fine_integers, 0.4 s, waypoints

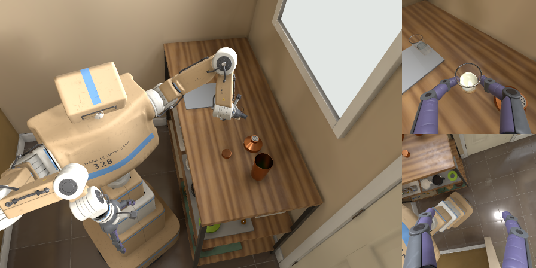R 386 -127 1216, 11 28 -95, 70 -71 -13, 126, tips 0 -74 146, 0 74 147. L 168 631 1013, -14 69 -71, 97 25 5, 34, tips 0 25 146, 0 -25 146. Base. Camera 748 -218 2182, -41 42 -81, 65 76 7
38555,-12736,121609,-26947,-10799,-3086,12610,0,-7438,14612,0,7363,14674,16763,63138,101323,-14901,-19661,-6707,3396,0,2524,14576,0,-2532,14603,0,0,0

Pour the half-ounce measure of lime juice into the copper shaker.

38517,-12696,121631,-26946,-10799,-3110,12610,0,-7436,14613,0,7360,14675,24809,60705,103827,-18374,-18247,-8124,1918,0,865,14062,0,-40,13715,8,-1,-3
